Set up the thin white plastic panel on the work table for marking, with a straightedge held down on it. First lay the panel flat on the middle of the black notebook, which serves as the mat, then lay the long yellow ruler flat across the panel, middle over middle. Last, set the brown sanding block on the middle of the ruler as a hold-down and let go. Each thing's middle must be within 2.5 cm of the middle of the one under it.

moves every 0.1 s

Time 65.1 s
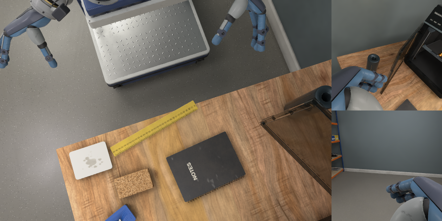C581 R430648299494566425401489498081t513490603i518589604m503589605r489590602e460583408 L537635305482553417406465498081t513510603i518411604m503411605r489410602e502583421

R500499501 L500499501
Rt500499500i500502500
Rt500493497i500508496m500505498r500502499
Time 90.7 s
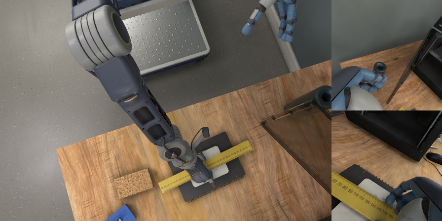C581 R534733245535592516539501408019t513517591i514559592m505537556r492535549e470633307 L552635310482553417407465498081t513510603i518411604m503411605r489410602e506583423

Re497503498
hold
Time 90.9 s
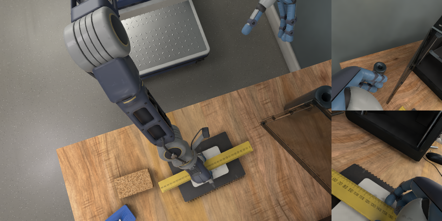C581 R534733245536592516539501408019t514517591i514558592m505537557r492535550e469634306 L551635310482553417406465498081t513510603i518411604m503411605r489410602e506583423

hold
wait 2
R499500501
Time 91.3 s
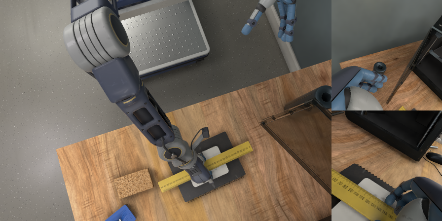C581 R534733244536592516539501408019t514517591i514558592m505537557r492535550e469634306 L551635310482553417406465498081t513510603i518411604m503411605r489410602e506583423

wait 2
Ri500496499
R500500501t500501500i500498500
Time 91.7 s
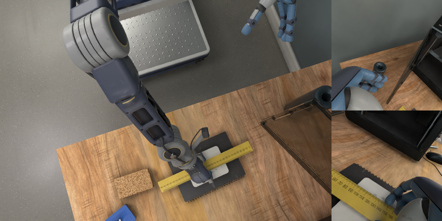C581 R534733244536592516539501408019t514517591i514558592m505537557r492535550e468634306 L551635310482553417406465498081t513510603i518411604m503411605r489410602e506583423

Rt500499500i500501500
R499498501t500497500i500503500
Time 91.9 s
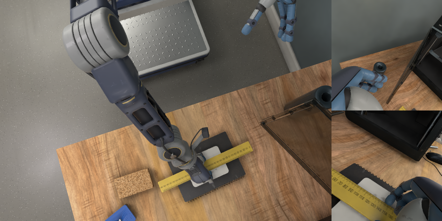C581 R534733244536592516539501408019t514517591i514558592m505537557r492535550e468634306 L551635310482553417406465498081t513510603i518411604m503411605r489410602e506583423

R499490501t499495500i499505500
R498481501t499492500i499511499m500500502r500499502
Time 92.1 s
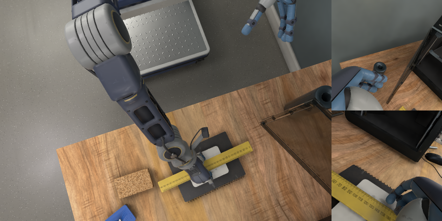C581 R533730244536592516539501408024t513513591i514562592m505537557r492535550e470633307 L551635310482553417406465498081t513510603i518411604m503411605r489410602e506583423

R491474500499500503500t498495500m500499504r500499503
R481473497497501507500r500499504
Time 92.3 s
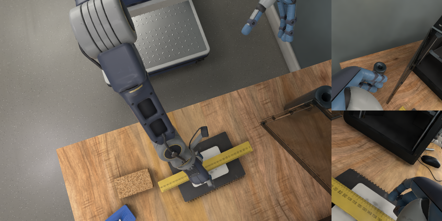C581 R532726244534593515539501408031t513510591i513568591m505537559r492534552e473627311 L551635310482553417406465498081t513510603i518411604m503411605r489410602e506583423

R473478496495501511500t500499500m500500503
R466486494494501515500m500500502r500500502
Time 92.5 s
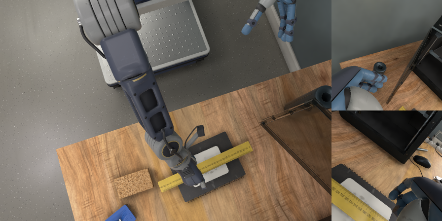C581 R523720243524597510538501407032t512509591i513570591m505537561r492534554e476622315 L551635310482553417406465498081t513510603i518411604m503411605r489410602e506583423

R463492493493502516500
R462495493492502516500
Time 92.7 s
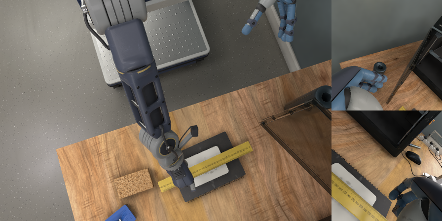C581 R515719241512599505536500407032t512509591i513570591m505537562r492534555e479619318 L551635310482553417406465498081t513510603i518411604m503411605r489410602e506583423

R461498494493502517500
R462499493493502516500
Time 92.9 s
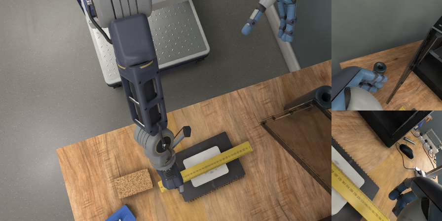C581 R506719239499600499535500406032t513509591i513570591m505536562r492534555e481617320 L552635310482553417406465498081t513510603i518411604m503411605r489410602e506583423

R463500493493502516500
R462500493493502517500
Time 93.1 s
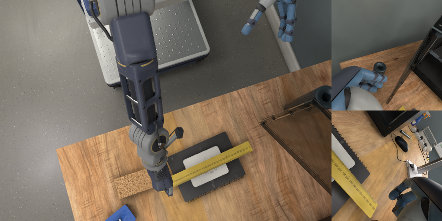C581 R499719237490599495534499406032t513509591i513570591m505536562r492534555e483617321 L551635310482553417406465498081t513510603i518411604m503411605r489410602e506583423

R464501494493501516500
R464503494493501515500e498503497
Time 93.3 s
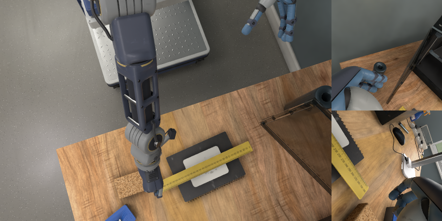C581 R488719235475596489533498406032t513509591i513570591m505536562r492534555e483617321 L551635310482553417406465498081t513510603i518411604m503411605r489410602e506583423

R468506495494502513500e500506496
R476508496495501511500
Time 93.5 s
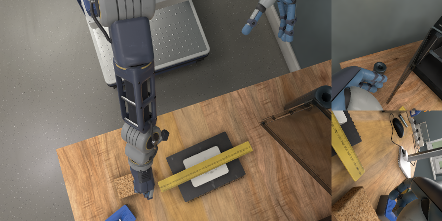C581 R482721234466593486532497405032t513509591i513570591m505536562r492534555e483618320 L552635310482553417407465498081t513510603i518411604m503411605r489410602e506583423

R484510497497501507500
R492511499498501503500
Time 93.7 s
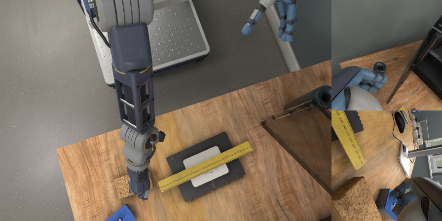C581 R479723233462591484532497405032t513509591i513570591m505536562r492534555e482620319 L551635310482553417407465498081t513510603i518411604m503411605r489410602e506583423

R496507500
hold
